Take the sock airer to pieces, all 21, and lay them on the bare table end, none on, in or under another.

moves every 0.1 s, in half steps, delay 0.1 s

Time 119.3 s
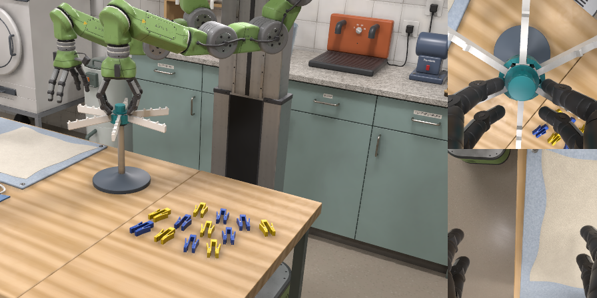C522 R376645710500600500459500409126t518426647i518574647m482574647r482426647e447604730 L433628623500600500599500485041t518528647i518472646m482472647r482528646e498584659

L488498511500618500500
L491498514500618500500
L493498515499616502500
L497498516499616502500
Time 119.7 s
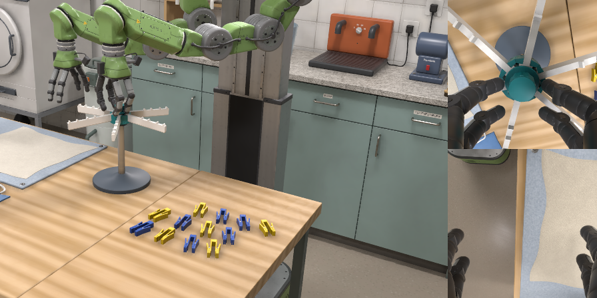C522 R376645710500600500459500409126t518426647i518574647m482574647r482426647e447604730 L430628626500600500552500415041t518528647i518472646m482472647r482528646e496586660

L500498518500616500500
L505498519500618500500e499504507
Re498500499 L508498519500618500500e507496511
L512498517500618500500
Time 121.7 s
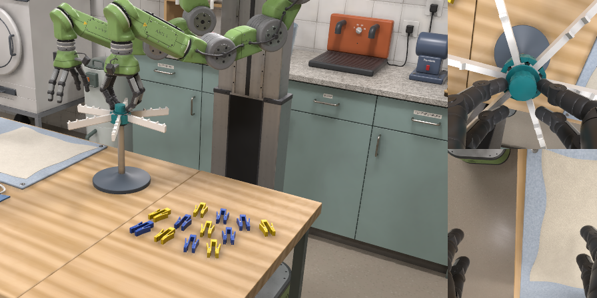C522 R376645710501600500459500409126t518426647i518574647m482574647r482426647e447604730 L434628632500600500403500525030t518523646i518476646m482478646r482523646e500592663

L496500502500452500500t500501501i500503501m500503501r500496501
L489498501500408500500t500501500
L487498500502386501500t500495499i500504499m500505499r500496499
L487500497502382501500t500489496i500511495m500512495r500489495
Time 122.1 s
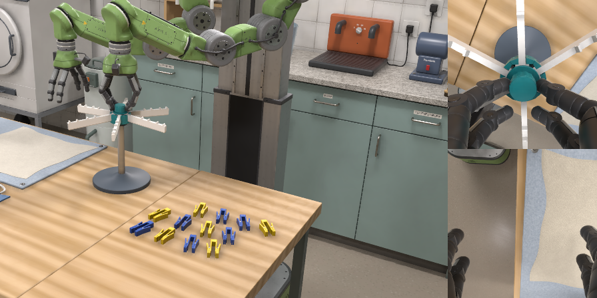C522 R376645710500600500459500409126t518426647i518574647m482574647r482426647e447604730 L433627632500600500400500491027t518522647i518479647m482482647r482518647e499590663

L489500491500384500500t500485494i500518492m500517492r500483492
L490498490500382500500r500487494
L493496487499382502500t501485495i500519494m500508497r500492497
L497496485499382502500
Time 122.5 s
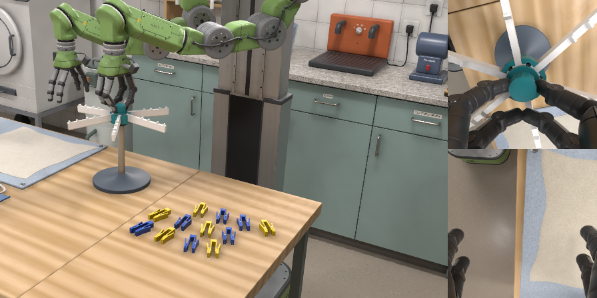C522 R376645710501600500459500409126t518426647i518574647m482574647r482426647e447604730 L430628630500600501443501418023t518520646i518481645m482494641r482507642e497584662

L503498484500382500500i500519493
L505498484500382500500t500486495i500518494m500506498r500495498
L510498485500382500500t500488496i500516495m500504499r500496499
L513498487500384500500t500489496i500514495m500502499r500498499
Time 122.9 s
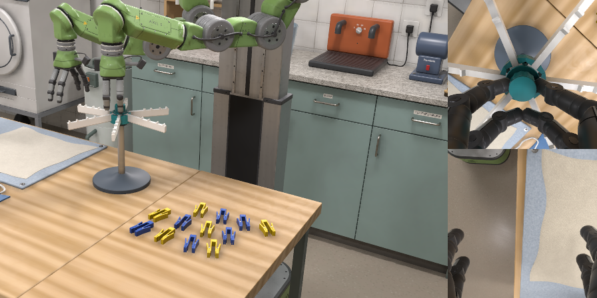C522 R376645710500600500459500409126t518426647i518574647m482574647r482426647e447604730 L429628627500600500527500404023t519519646i518481646m482495642r482507642e497578661

L517498488500384500500t500490497i500513496m500501500r500499500
L519498490500382500500t500491497i500511496m500500499r500500499
L519498495500382500500m500499500r500501500e511494499
L521498499500384500500t500492497i500510497m500499500
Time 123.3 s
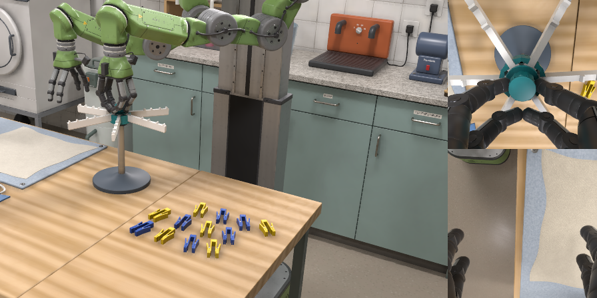C522 R376645710501600500459500409126t518426647i518574647m482574647r482426647e447604730 L431627624500600500591500458023t519519647i518480646m482494643r482508643e500574660

L522498502500384500500e513504503
L521498506500382500500i501512496m500501500r500499500e512504504
L518498510500382500500t500491497e511506506
Re498502499 L517498511501382498500i501513496e511502506
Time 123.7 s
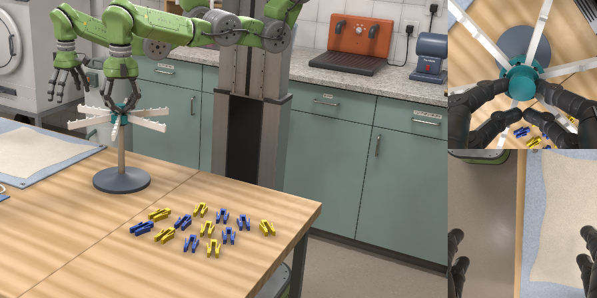C522 R376645710501600500459500409126t518426647i518574647m482574647r482426647e447604730 L436627624500600500586500552024t518519646i518480646m482493643r482508643e504575662

L514498514501382498500i501512496e509504508
Re498504499 L512498517500382500500t500492497i501511496e508498509
L508498519500382500500i501511497m500499500e505502509
Re498504499 L503498518502382501500i501510497r500501500e502498507
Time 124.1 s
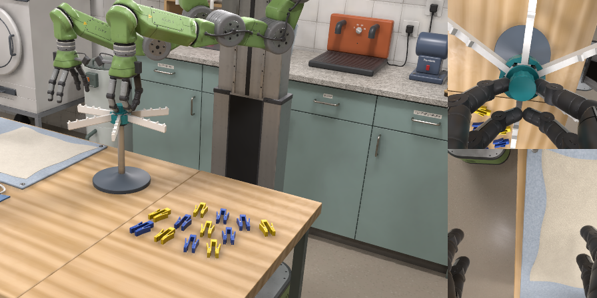C522 R376645710500600500459500409126t518426647i518574647m482574647r482426647e447604730 L438627627500600500526500596024t518519647i518480646m482493643r482508643e505575663

L499498517502382501500i501510497e499496507
L497498516500388500500i501512496m500501500r500499500e496496505
L500498510500430500500t500491497i501513496e495498503
L502498504500474500500t500490497i501513496m500502499r500498499
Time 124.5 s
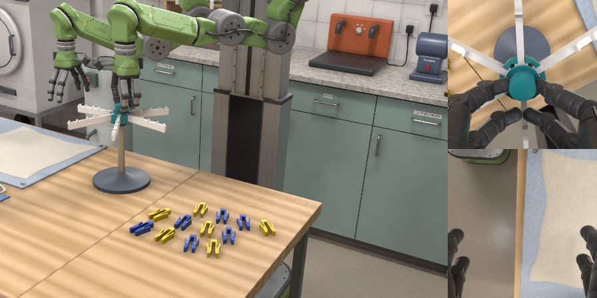C522 R376645710500600500459500409126t518426647i518574647m482574647r482426647e447605730 L437627631500600500439500579024t518520647i518480646m482493643r482508643e506575665

Li501513496
Lt500491497i501511497r500499500
Li501511496m500500501r500500501
Li501510496m500499500r500501500
Lt500496499i501505499
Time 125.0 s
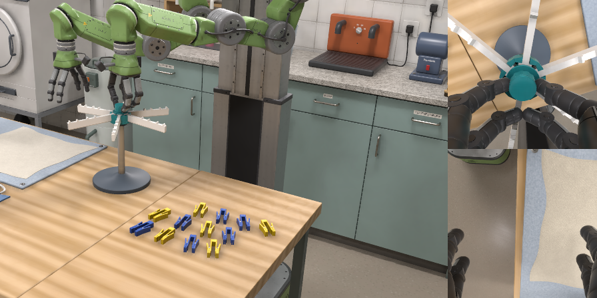C522 R376645710500600500459500409126t518426647i518574647m482574647r482426647e447605730 L437627631500600500435500576026t518521648i518479647m482493642r482509642e506575665

Lt500500501i500500501m500501499r500500499
Lt500501500i500499500m500499500
L504498501t500501499i500499499r500501500
Lt500502499i500498499m500497500r500503500
Lt500502500i500497500m500497500r500504501
Lt500508500i500492500m500485502r500514502
Lt500506500i500494500m500484503r500515503
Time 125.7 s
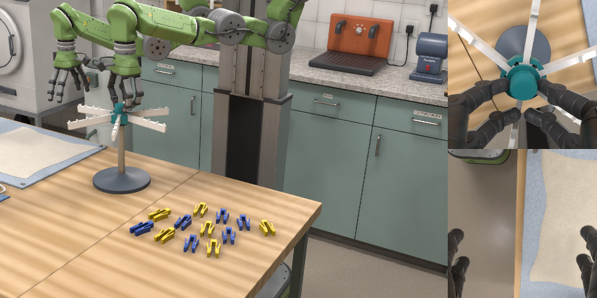C522 R376645710500600500459500409126t518426647i518574647m482574647r482426647e447605730 L437627631500600500435500576030t518523647i518477646m482491643r482511643e506575665

Lt500503500m500486503r500513503
Lm500492502
Lr500504501
L503500503m500497501
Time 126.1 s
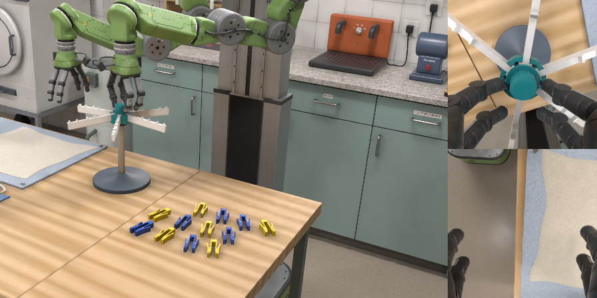C522 R376645710500600500459500409126t518426647i518574647m482574647r482426647e447605730 L437627631500600500435500576041t518528647i518472646m482474646r482526646e506575665

hold
L504498501m500499500
L505498497500526500500
L508500491500572500500
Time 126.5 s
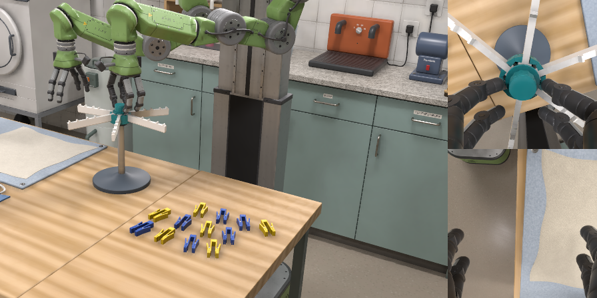C522 R376645710500600500459500409126t518426647i518574647m482574647r482426647e447605730 L437627631500600500435500576041t518528647i518472646m482472647r482528646e506575665

L509500486500606500500
Re498494499 L508498484500616500500e494526488
L504498483500618500500
L500498482499618502500
